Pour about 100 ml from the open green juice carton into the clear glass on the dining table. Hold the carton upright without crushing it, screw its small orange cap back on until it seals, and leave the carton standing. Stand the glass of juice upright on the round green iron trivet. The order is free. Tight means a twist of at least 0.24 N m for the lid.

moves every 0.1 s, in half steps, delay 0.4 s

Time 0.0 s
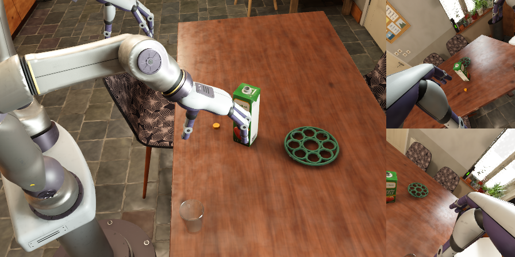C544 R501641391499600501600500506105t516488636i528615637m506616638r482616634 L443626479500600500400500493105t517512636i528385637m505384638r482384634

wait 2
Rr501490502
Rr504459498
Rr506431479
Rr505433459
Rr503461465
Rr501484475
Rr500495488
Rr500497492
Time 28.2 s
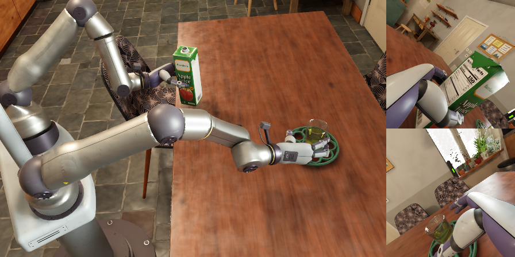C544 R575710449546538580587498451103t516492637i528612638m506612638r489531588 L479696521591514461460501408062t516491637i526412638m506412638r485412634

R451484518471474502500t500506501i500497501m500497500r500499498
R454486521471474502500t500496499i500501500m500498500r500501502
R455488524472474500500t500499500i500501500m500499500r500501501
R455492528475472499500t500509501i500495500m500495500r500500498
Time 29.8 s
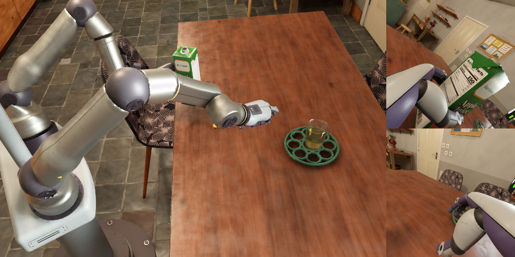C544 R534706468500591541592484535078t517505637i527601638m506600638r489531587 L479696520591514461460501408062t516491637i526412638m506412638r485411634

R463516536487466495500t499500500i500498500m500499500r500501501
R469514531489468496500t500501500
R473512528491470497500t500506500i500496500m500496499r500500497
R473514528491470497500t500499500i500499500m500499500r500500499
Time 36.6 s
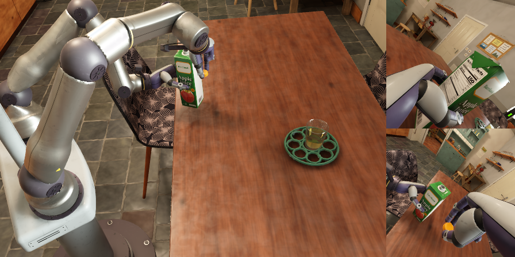C544 R493666488505600504514496599018t517533637i524567638m506568637r489528571 L481697517590514459459501409062t516491637i526412638m505412638r485411634

R501528498500484500500 L525518432501514503500
R502534501500480500500 L517524455500508500500
R500534500499478502500 L508526477500504500500
R500530500499480502500 L503524492
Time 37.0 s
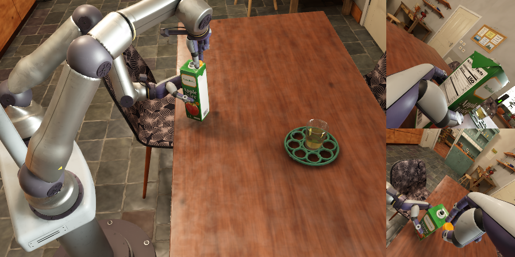C544 R490660490500600500506500600018t517533637i524567638m506568637r489528571 L486701502585516450449501414062t516491637i526412638m506412638r485411634

R500522500500484500500 L499516497
R500518500500488500500
R500512500
R500506500500498500500
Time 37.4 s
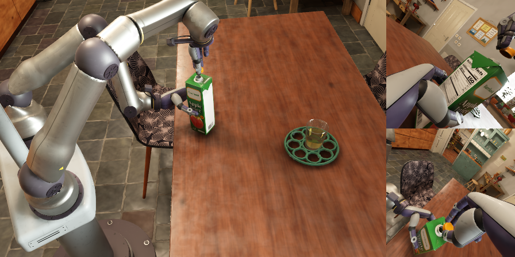C544 R490667490499600499491501600018t517533637i524567638m505568637r489528571 L490707491581517444443501418062t516491637i526412638m506412638r485411634

R500500500
hold
R500500500
L500498500
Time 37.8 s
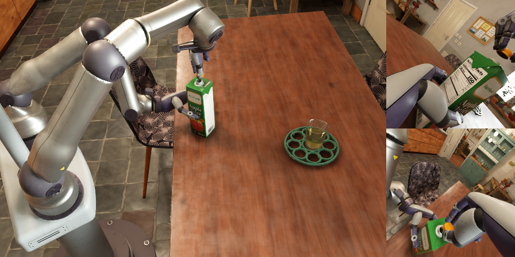C544 R490671490499600499483501598018t517533637i524567638m506568637r489528571 L490709490581517444443501418062t516491637i526412638m505412638r485411634

hold
L500500500
L500500500
L500500500
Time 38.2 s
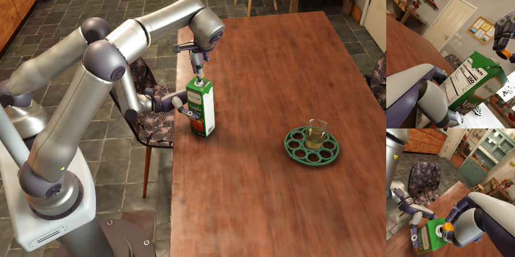C544 R490671490499600499482501598018t517533637i524567638m505568637r489528571 L490709490581517444443501418062t516491637i526412638m506412638r485411634

L500500500
L500502500
hold
hold
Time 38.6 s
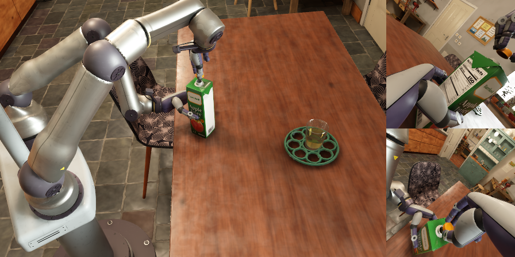C544 R490671490499600499482501598018t517533637i524567638m506568637r489528571 L490710490581517444443501418062t516491637i526412638m505412638r485411634

R498508499
R496516499
R498520499
R499518497
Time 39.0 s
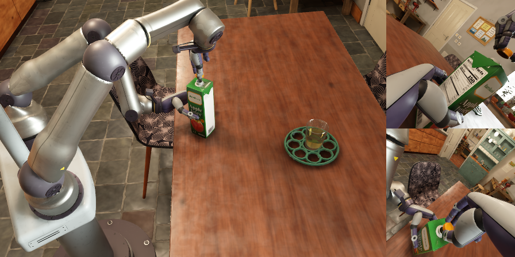C544 R490671490499600499482501598018t517533637i524567638m505568637r489528571 L490710490581517444443502418062t517491637i526412638m505412638r485412634

R501512498
R500504500
hold
hold
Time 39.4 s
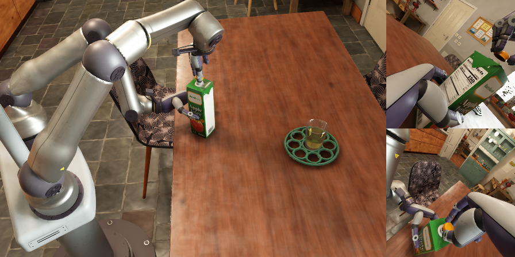C544 R489674490499600499482501598018t517533637i524567638m505568637r489528571 L490710490581517444443502418062t517491637i526412638m506412638r485412634

hold
R500502500
R500504500
R500506500
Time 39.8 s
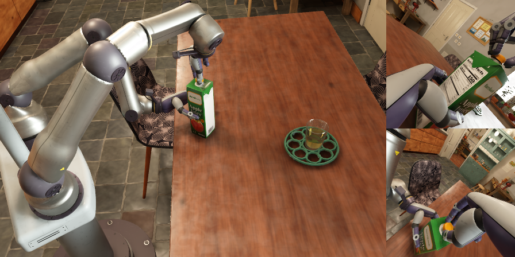C544 R489675490499600499482501598018t517533637i524567638m505568637r489528571 L490710490581517444443502418062t517491637i526412638m505412638r485412634

hold
R500506500
hold
hold
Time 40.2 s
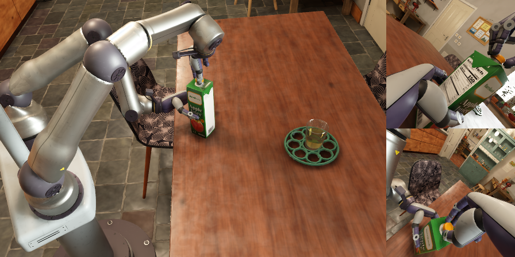C544 R489676490499600499482501598018t517533637i524567638m505568637r489528571 L490710490581517444443502418062t517491637i526412638m506412638r485412634

hold
hold
Rt501524492i499488496m500489495
hold
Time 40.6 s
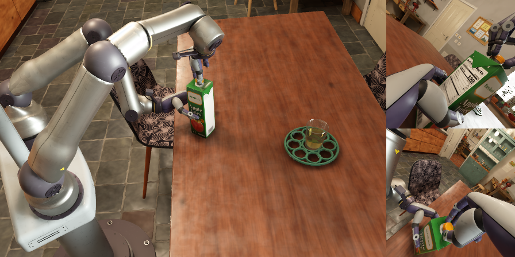C544 R489676490499600499482501598018t517533637i524567638m505569637r489528571 L490710490581517444443502418062t517491637i526412638m505412638r485412634

hold
Lt503462493i498521496
hold
hold
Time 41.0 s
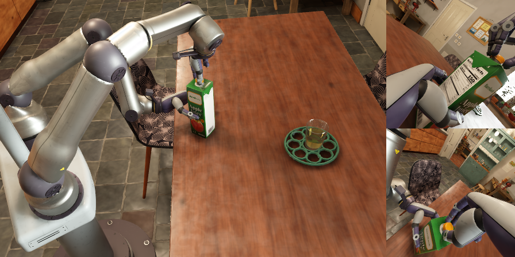C544 R489676490499600499482501598018t517533637i524567638m506569637r489528571 L490710490581517444443502418062t517491637i526412638m506412638r485412634

R500500500 L500502500
R500494500 L500504500
R498494499
R498494499
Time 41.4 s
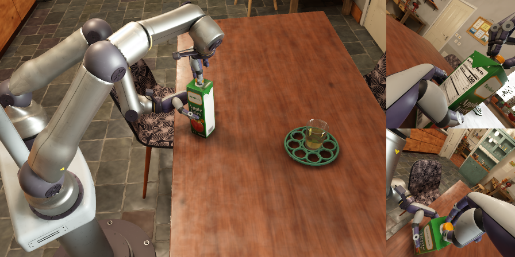C544 R489676490499600499482501598018t517533637i524567638m506569637r489528571 L490710490581517444443502418062t517491637i526412638m506412638r485412634

hold
R500498500
hold
hold
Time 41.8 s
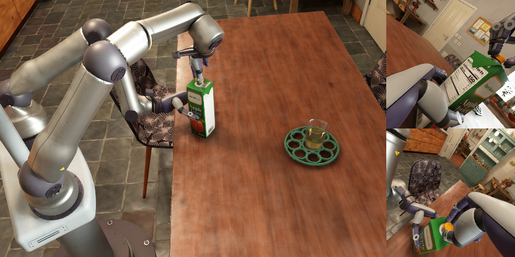C544 R489675490499600499482501598018t517533637i524567638m506569637r489528571 L490710490581517444443502418062t517491637i526412638m506412638r485412634

hold
R500502500
R500504500
R500506500 Lt502462493r501505500
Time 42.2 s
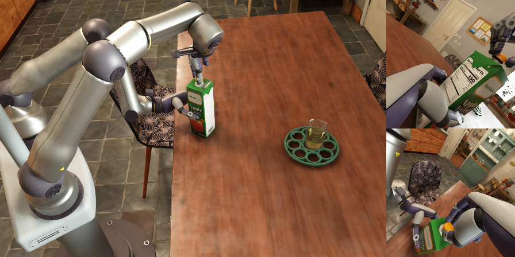C544 R489675490499600499482501598018t517533637i524567638m506569637r489528571 L490710490581517444443502418062t517491637i526412638m506412638r485412634

R500506500
R500506500
R500506500
hold
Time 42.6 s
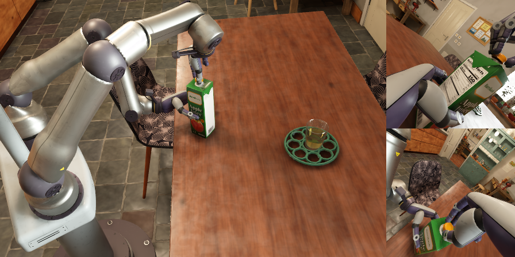C544 R489675490499600499482501598018t517533637i524567638m505569637r489528571 L490710490581517444443502418062t517491637i526412638m505412638r485412634

R500504500
R500506500
R500506500
R500506500
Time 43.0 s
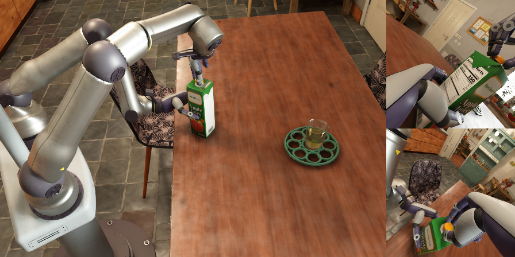C544 R489677490499600499482501598018t517533637i524567638m505569637r489528571 L490710490581517444443502418062t517491637i526412638m506412638r485412634

hold
R500506500 Lt501462493r501506499
hold
hold
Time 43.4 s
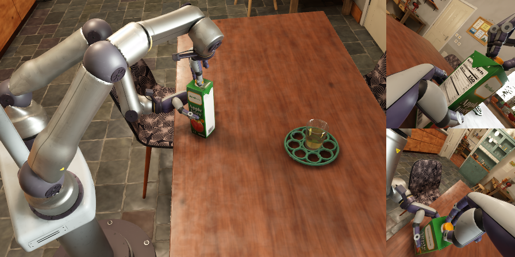C544 R489677490499600499482501598018t517533637i524567638m505569637r489528571 L490710490581517444443502418062t517491637i526412638m505412638r485412634

R500506500500512500500t504534486i499482494m500483492
R500506500499528502500t505540482i498479492m500480490
R499506502499548502500t505541481i498479491m500480489
R501506503498562499500
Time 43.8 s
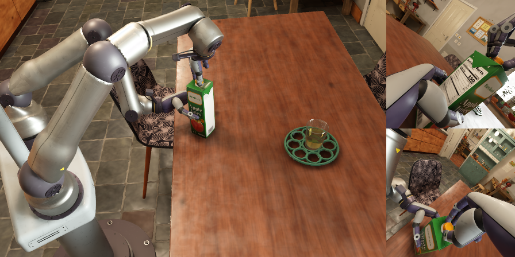C544 R489677490500600499482500598018t517533637i524567638m506569637r489528571 L490710490581517444443502418062t517491637i526412638m506412638r485412634

R502506501499564497500i498479491
R502506501501558498500
R502506501500554500500
R499506502500554500500 L499504502
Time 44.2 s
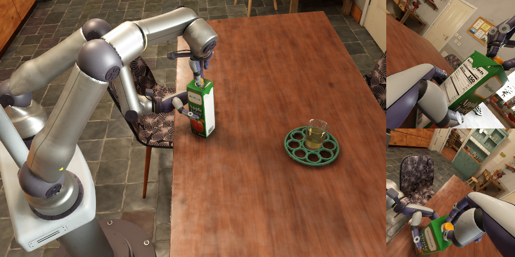C544 R489677490498600499502501600017t517534637i524567638m506568637r489528571 L490710491581517444443502418062t517491637i526412638m506412638r485412634

R499506502501552498500
R499506502501550498500
R501506503500552500500 Lt500461492r501505499
R502506501500562500500
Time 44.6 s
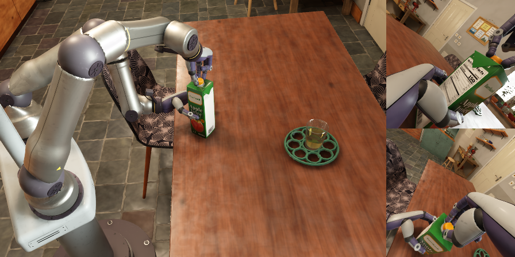C544 R490677490498600499545502589017t518534637i524567638m506568637r489528571 L490710490581517444443502418062t517491637i526412638m505412638r485412634

R502506501501574498500
R504506501501584498500
R504506500498588499500
R504506500498594499500
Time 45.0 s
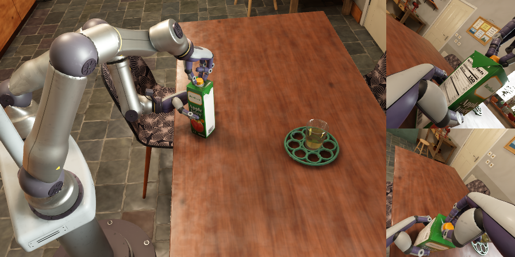C544 R490678491498600500575501566017t518534637i524566638m506568637r489528571 L490710490581517444443502418062t517491637i526412638m505412637r485412634

R504506500498596499500t502540481
R503506497498594499500
R503506497498594499500
R503506497498588499500
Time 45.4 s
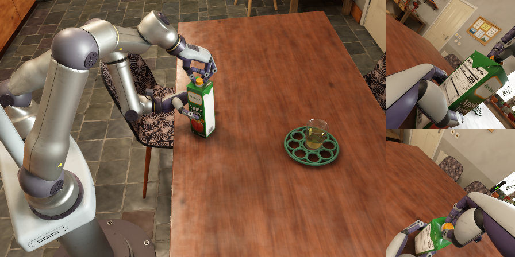C544 R491678491499600501599501513017t518534637i524566638m505568637r489528571 L490710490581517444443502418062t516491637i526412638m505412637r485412634

R501506498497576501500
R501506498497560501500
R501506498497544501500
R501506498498528499500
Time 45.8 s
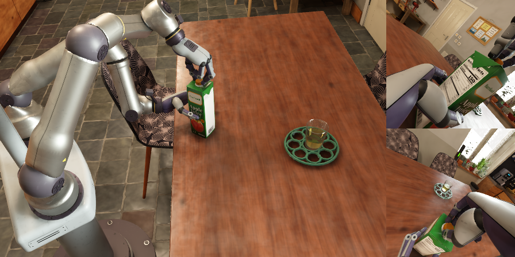C544 R492678490500600502584501446016t518534637i524566637m506568637r489528571 L490710490581517444443502418062t516491637i526412638m505412637r485412634

hold
hold
R500500500500500500500
hold
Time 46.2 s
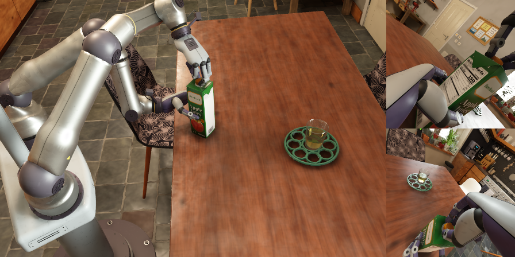C544 R492678489500600501552501414016t518534637i524565637m506568637r489528571 L490710490581517444443501418062t516491637i526412638m506412637r485412634

Rt501540481i499481493
hold
R500500500
hold
